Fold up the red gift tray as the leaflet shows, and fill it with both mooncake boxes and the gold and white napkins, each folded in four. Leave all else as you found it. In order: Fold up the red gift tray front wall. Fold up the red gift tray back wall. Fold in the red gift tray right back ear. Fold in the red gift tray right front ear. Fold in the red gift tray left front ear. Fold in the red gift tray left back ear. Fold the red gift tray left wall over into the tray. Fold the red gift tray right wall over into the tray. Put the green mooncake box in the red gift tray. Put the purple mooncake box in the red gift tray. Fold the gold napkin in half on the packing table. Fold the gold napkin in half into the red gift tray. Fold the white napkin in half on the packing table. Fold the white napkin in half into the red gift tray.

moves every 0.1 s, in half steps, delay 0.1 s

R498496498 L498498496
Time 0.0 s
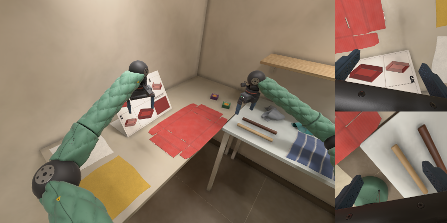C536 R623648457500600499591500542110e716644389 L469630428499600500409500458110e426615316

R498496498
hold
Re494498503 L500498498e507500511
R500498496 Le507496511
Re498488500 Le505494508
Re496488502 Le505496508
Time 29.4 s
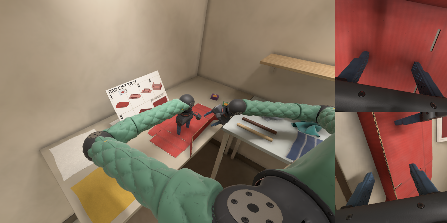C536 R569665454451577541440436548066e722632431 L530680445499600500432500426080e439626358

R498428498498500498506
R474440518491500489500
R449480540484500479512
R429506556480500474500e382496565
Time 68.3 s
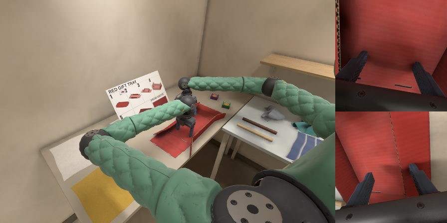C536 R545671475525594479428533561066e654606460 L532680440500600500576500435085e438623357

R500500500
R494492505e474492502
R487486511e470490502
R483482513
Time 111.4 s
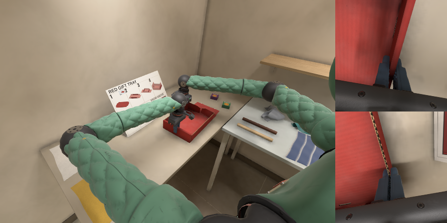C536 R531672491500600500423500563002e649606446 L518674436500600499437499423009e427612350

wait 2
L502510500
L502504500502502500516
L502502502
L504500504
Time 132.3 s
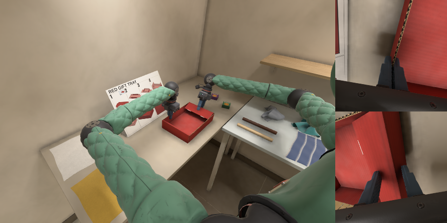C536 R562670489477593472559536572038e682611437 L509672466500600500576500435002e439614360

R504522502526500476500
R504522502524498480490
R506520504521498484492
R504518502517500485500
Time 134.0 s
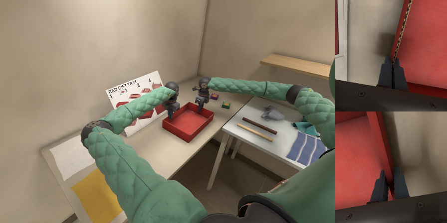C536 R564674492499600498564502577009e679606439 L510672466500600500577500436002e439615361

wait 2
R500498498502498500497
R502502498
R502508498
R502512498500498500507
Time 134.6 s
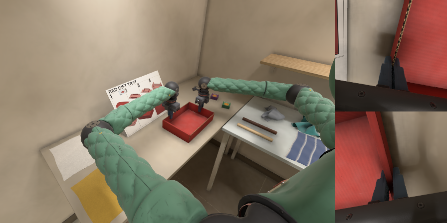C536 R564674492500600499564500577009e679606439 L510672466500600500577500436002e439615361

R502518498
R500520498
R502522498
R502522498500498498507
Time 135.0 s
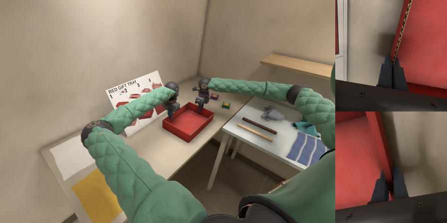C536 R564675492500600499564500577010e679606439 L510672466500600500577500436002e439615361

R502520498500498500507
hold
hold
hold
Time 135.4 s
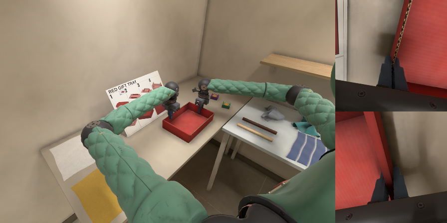C536 R564677492500600500564501577010e679607439 L510672466500600500577500436002e439615361

hold
R500508498500500498500
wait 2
R502506498500500500515
R502502498
R502498498
R500484498e488494505
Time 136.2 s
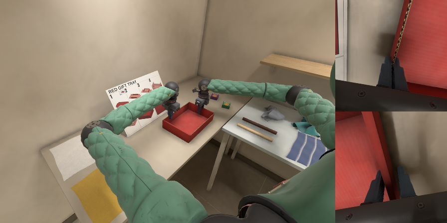C536 R565678492500600499564501577025e679607439 L510672466500600500577500436002e439615361

R500458498e487482507
R500436498
R500428500
R500440498
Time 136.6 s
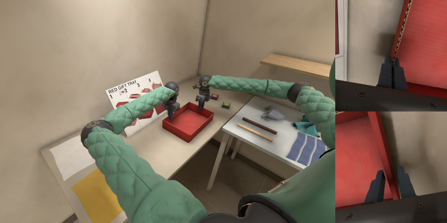C536 R565669492500600500564500577025e680604439 L510672466500600500577500436002e439615361

R500460500
R500482498
hold
hold
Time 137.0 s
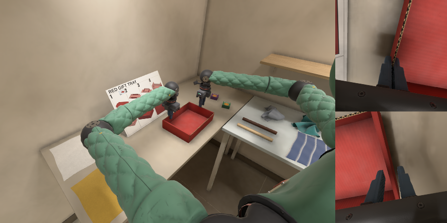C536 R565663492500600499564500577025e680601440 L510672466500600500577500436002e439615361

R498500498500500498476
R498502498
R498506498
R500510498
R500512498
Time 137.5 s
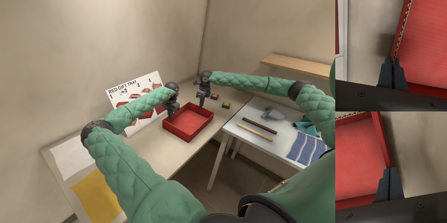C536 R565663492501600499564500577000e680601440 L510672466500600500577500436002e439615361

R500512498
R500512496
R500516496
hold
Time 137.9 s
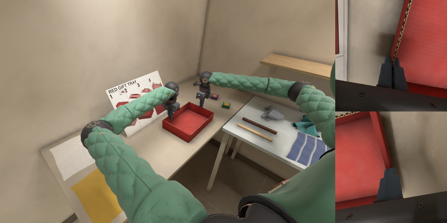C536 R565665492500600500564500577000e680602440 L510672466500600500577500436002e439615361

hold
R500506498
R500492498500500500514
R504476500e494488503
R506460504e494484503
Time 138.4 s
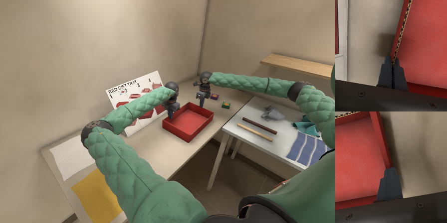C536 R565665492500600499564500577000e680602440 L510672466500600500577500436002e439615361

R504466502
R500484498
hold
hold
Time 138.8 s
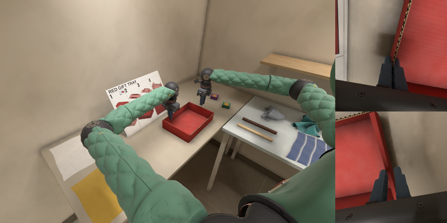C536 R566660493500600500564500577014e680599440 L510672466500600500577500436002e439614360

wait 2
R498500496509500493496
R498502496515500487493
R495504494519498484500
R497504494519500484495
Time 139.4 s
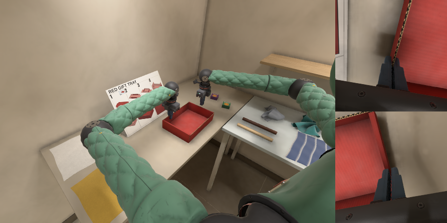C536 R566661493506600506564491577004e679599440 L510672466500600500577500436002e439614360

R495504494521500484500
R496504496519500484500
R498508496513500489500
R498512498
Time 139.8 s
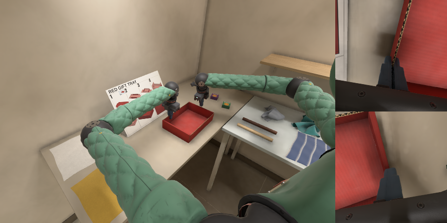C536 R565662492517596520561474575000e676597441 L510672466500600500577500436002e439614361

R500514498
R500512498
R500510496
R498514496
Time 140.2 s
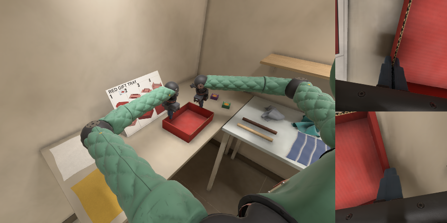C536 R565665493518596521561472574000e675598441 L509672466500600500577500436002e439614361

R498514496
hold
R500514498
hold
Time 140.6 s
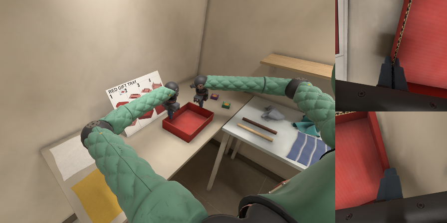C536 R565665492518596521561472574000e674599442 L510672466500600500577500436002e439614361

hold
R500500498e490500503 L500500498500502500528
R500486498500500500515 L500494498
R502470500 L498476498
R510458503498498502531 L497452494500500502500
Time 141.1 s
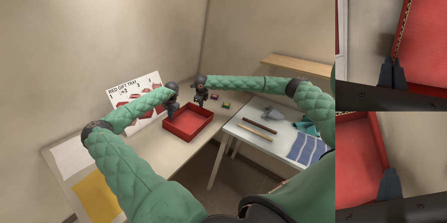C536 R565664493518596521561472574000e674597442 L509672466500600500576499436006e439615361

R535462513489496509500 L492426477
R562476525481496516516 L484416457498500504500
R578490532474494520500e554512480 L469428435491500507500
R579496537474492518511e550508480 L458446420483500513504
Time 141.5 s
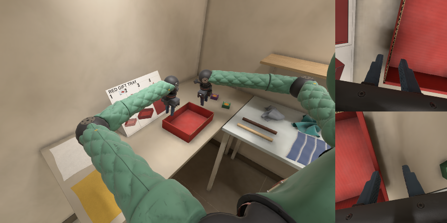C536 R571658496512598514561481577046e682596439 L508660462499600499576500436030e435608359

R581502541481490514500 L451458412479502516500e472462478
R581506541487490509509 L451464412478502518507e472428480
R583510541494488505500 L451462410478502518500e472388480
R583514539498486502509 L452458406478502518500e478366478
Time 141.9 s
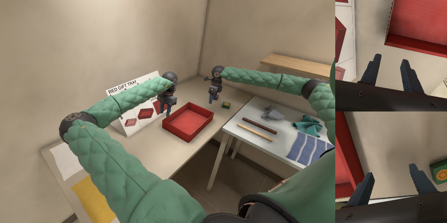C536 R588659504501600500557499582066e694596434 L499650446488599487576501435037e427598352

R585514539502486500500 L450456406479500516500e486368477
R585514541502486500508 L449456408479500516504e494370475
R587516543500486500500 L447458407476500518500e498384474
R583520543500486498505 L447458407476502518500e506388474
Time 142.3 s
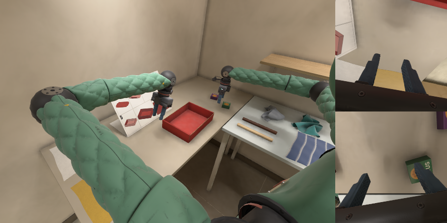C536 R606662513500600500548500588083e702597430 L489642428476594474575501434041e422570345

R569530536502488498500 L447458407478502518500e512394475
R552540524502492500500 L449456408478500518504e512404473
R527530510500496500500 L453456408479500516500e504436472
R512512503 L452456406478500518503e500446470
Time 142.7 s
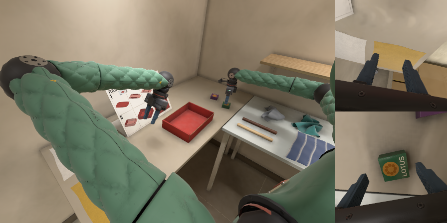C536 R620669521500600500541500591088e706599427 L479634409464585461574501433045e422547337

L451458408478502518500e498456470
L453456410478502518500e506450472
L455456410478500518500e504454470
L459458416481500516500e510450473
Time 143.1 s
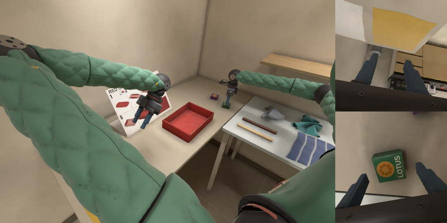C536 R622671521500600499540501592088e706599427 L469626391454573450573500432048e421535328

L472472446487500511500e509466487
L488486477494500503505e510486505
hold
hold
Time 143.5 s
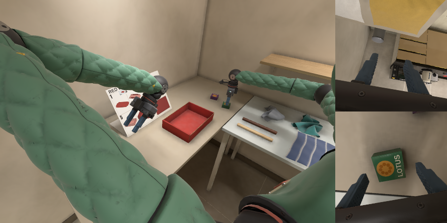C536 R622671521500600499540500592088e706599427 L464620379448564444573500432048e422527322

hold
L498498496500500500497
hold
hold
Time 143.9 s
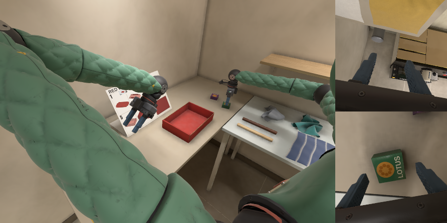C536 R622671521500600499540500592088e706599427 L464620380448564443573499432053e422527322

hold
R496516498
R496534496
R496540496
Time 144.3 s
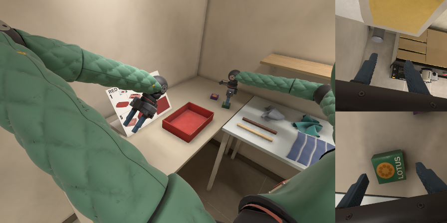C536 R622674521500600499540501592088e706600427 L464620379448564443573499432050e422527322

R498530498
R498516498
hold
hold
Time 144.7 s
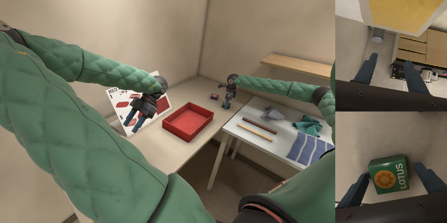C536 R621680521500600499540501592088e705603428 L464620380448564443573499432050e422527322

R498496496502502500496
hold
R500496498500500500500
R500496498500500500496
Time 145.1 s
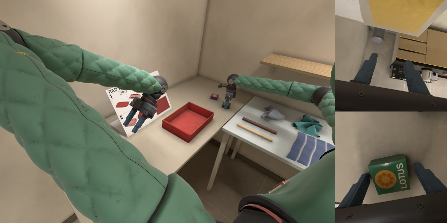C536 R621680521500600500541500591084e705603427 L464620379448564443573499432050e422527322

R498496498500500500500
R498496496500500500496
hold
R500496498500500500496
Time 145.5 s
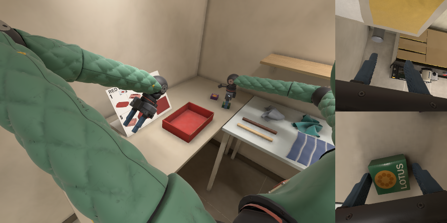C536 R621680521500600500541500591076e705603428 L464620380448564443573499432050e422527322

R500496498
R500496498500500500496
hold
R498496498500500500496
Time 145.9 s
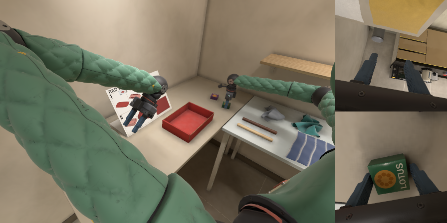C536 R621680521500600500541500591068e705603428 L464620380448564443573499432050e422527322

hold
R498496498500500500496
hold
R500496496502500498496
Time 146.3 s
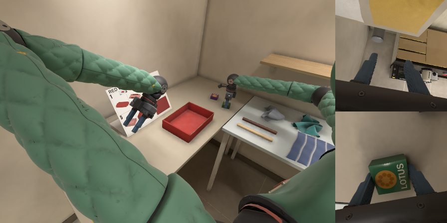C536 R621680521500600499541501591060e705603428 L464620380448564443573499432050e422527322

hold
R500496498500500500496
hold
hold
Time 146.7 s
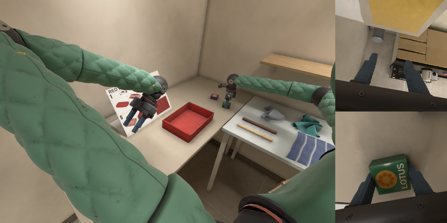C536 R621680521500600500541500591058e705603428 L464620379448564443573499432050e422527322

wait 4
R498494496
hold
hold
hold
R499456492
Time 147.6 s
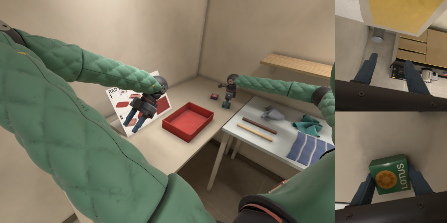C536 R621679521500600500541500591058e705603428 L464620380448564443573499432050e422527322

R495416488
R488394481e496472506
R476406472500502500500e489474509
R457430456500504500500e487482509
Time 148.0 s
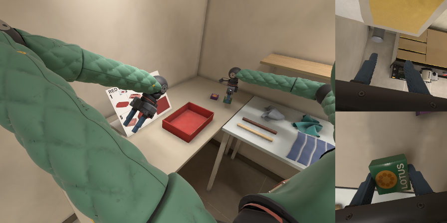C536 R620664518500600500541500591058e707599427 L464620379448564443573499432050e422527322

R443458439500506500500e485490511
R433478430498506500500
R432488426498506500500
R430492424500506500500
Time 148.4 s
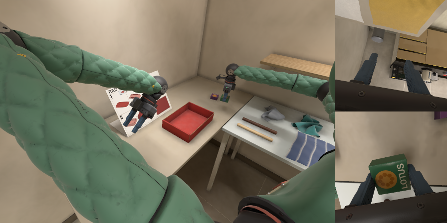C536 R608657507500600500545500590058e707595427 L464620380448564443573499432050e422528322

R430498422500508500500
R428496424500508500500
R426498426498506500500e462504521
R426498426500506500500
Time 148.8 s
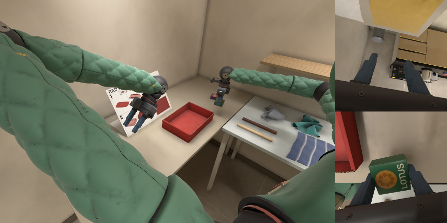C536 R594657491501600500549499587058e704596429 L464620379448564443573499432050e422527322

R430496426500508500500
R432498426500508500500
R430496424498506502500
R430496424498506500500e448510524
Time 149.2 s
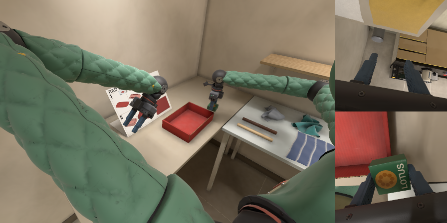C536 R579657477501600500554499584058e698597432 L464620380448564443573499432050e422527322

R430496426500506500500e448506524
R430496426500508500500e446506524
R430498424500508500500e442514523
R430496424500506500500e438514523
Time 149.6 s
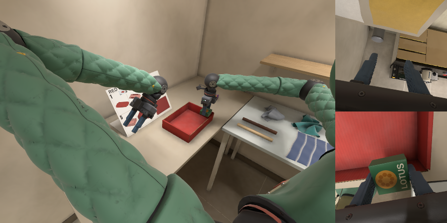C536 R565657462501600500558500581058e689598436 L464620380448564443573499432050e422527322

R430496424500506500500e434514523
R430496424500508500500e432512522
R432502428500508500500e426510522
R446528443
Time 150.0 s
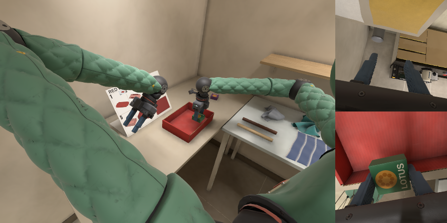C536 R550657447501600500562500578058e678599441 L464620380448564443573499432050e422527322

R465556461500502502500
R488568481
R498564494
R502556498500500500500
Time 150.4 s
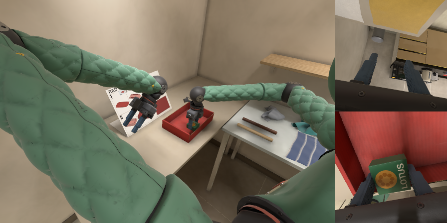C536 R544668440500600500563500577058e670605442 L464620379448564443573499432050e422527322

R502550498
R500536498
R498520498e490508501
R500508498
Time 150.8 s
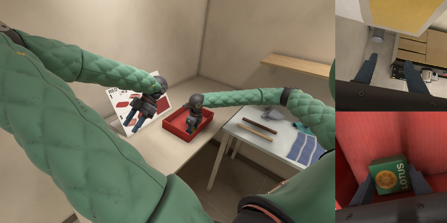C536 R544678440500600500563500577058e670610441 L464620379448564443573499432050e422527322

R500500498
hold
hold
hold
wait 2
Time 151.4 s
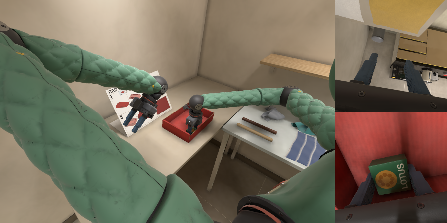C536 R544679440500600500563500577058e669610441 L464620379448564443573499432050e422527322

R502498498
hold
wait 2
R500498498500500500517
hold
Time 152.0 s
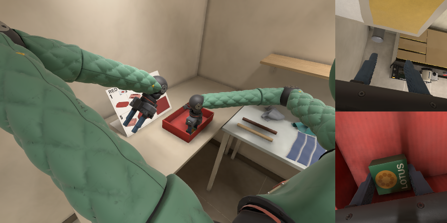C536 R544679440500600500563500577058e670610441 L464620379448564443573499432050e422527322

hold
hold
R500490498
R500480498
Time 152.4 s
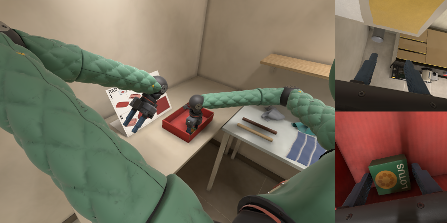C536 R544679440500600500563500577075e670610441 L464620379448564443573499432050e422527322

R500460498
R502438498
R500436498
R500464498
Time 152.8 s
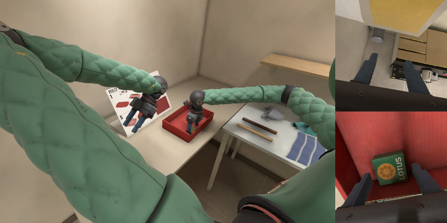C536 R545670441500600500563500577075e670607442 L464620380448564443573499432050e422527322

R500490498
hold
hold
R509462509500500500505
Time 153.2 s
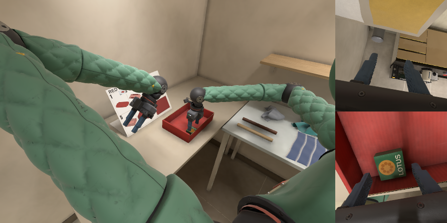C536 R544668441500600500563500577075e670606442 L464620380448564443573499432050e422527322

R520430524500500500506
R530432547500498500500e522466498
R539460563
R544484578500496500500
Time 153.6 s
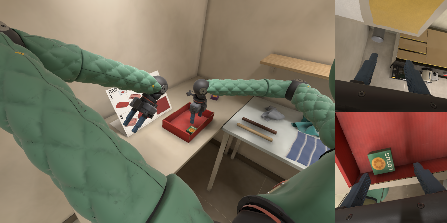C536 R549657447500600499563500578081e674601442 L464620379448564443573499432050e422527322

R543496582500494500500
R543500584
R543498584502496500505
R543498582502494500500e510494497
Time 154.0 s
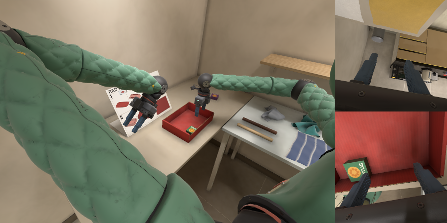C536 R558657465500600499560501580081e681599439 L464620380448564443573499432050e422527322

R542496580502494500503
R543496584500496498500
R545498584500496498500
R543498582502494500500
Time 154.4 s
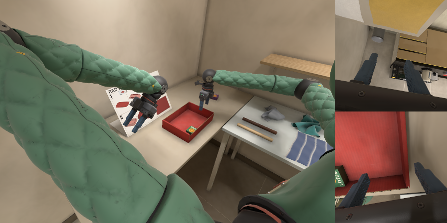C536 R567657482501600499557501582084e685598438 L464620379448564443573499432050e422527322

R544496580502494500500
R544496580502496500500e492498503
R543496582500496500505e483498507
R542496580502496500500e479502508
